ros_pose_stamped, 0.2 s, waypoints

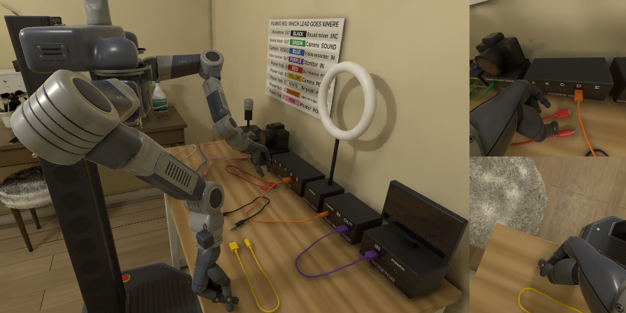R 252 -495 26, 61 -35 -71, -77 -3 -64, 0, tips 30 55 118, 19 39 120, 6 45 63, -10 43 56, -22 42 51. L 522 -24 60, 24 -35 -91, -82 -58 1, 18, tips 15 -23 124, 15 -68 125, 6 -44 74, -10 -40 65, -21 -39 59. Base. Camera 131 -900 567, 27 87 -43, 96 -29 0
right_pose: {position: {x: 0.2517, y: -0.4950, z: 0.0256}, orientation: {x: -0.619, y: 0.686, z: -0.363, w: 0.116}}
right_gripper: {position: 0.0000}
right_thumb: {thumb_x: 0.0300, thumb_y: 0.0552, thumb_z: 0.1182}
right_index: {index_x: 0.0189, index_y: 0.0387, index_z: 0.1203}
right_middle: {middle_x: 0.0064, middle_y: 0.0449, middle_z: 0.0629}
right_ring: {ring_x: -0.0101, ring_y: 0.0429, ring_z: 0.0561}
right_little: {little_x: -0.0218, little_y: 0.0416, little_z: 0.0507}
left_pose: {position: {x: 0.5216, y: -0.0244, z: 0.0596}, orientation: {x: 0.868, y: -0.447, z: 0.192, w: 0.102}}
left_gripper: {position: 0.0176}
left_thumb: {thumb_x: 0.0153, thumb_y: -0.0235, thumb_z: 0.1240}
left_index: {index_x: 0.0155, index_y: -0.0685, index_z: 0.1248}
left_middle: {middle_x: 0.0063, middle_y: -0.0437, middle_z: 0.0737}
left_ring: {ring_x: -0.0098, ring_y: -0.0402, ring_z: 0.0654}
left_little: {little_x: -0.0213, little_y: -0.0391, little_z: 0.0589}
base: {forward: 0.0000, left: 0.0000, turn_left: 0.000}

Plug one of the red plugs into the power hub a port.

right_pose: {position: {x: 0.2515, y: -0.4955, z: 0.0260}, orientation: {x: -0.621, y: 0.688, z: -0.359, w: 0.113}}
right_thumb: {thumb_x: 0.0213, thumb_y: 0.0770, thumb_z: 0.1047}
right_index: {index_x: 0.0245, index_y: 0.0144, index_z: 0.1024}
right_middle: {middle_x: 0.0063, middle_y: 0.0447, middle_z: 0.0631}
right_ring: {ring_x: -0.0107, ring_y: 0.0430, ring_z: 0.0554}
right_little: {little_x: -0.0211, little_y: 0.0418, little_z: 0.0513}
left_pose: {position: {x: 0.5332, y: -0.0337, z: 0.0570}, orientation: {x: 0.839, y: -0.494, z: 0.195, w: 0.120}}
left_gripper: {position: 0.0189}
left_thumb: {thumb_x: 0.0154, thumb_y: -0.0229, thumb_z: 0.1244}
left_index: {index_x: 0.0146, index_y: -0.0715, index_z: 0.1250}
left_middle: {middle_x: 0.0065, middle_y: -0.0438, middle_z: 0.0745}
left_ring: {ring_x: -0.0091, ring_y: -0.0402, ring_z: 0.0660}
left_little: {little_x: -0.0211, little_y: -0.0384, little_z: 0.0594}
base: {forward: 0.0003, left: -0.0002, turn_left: 0.000}
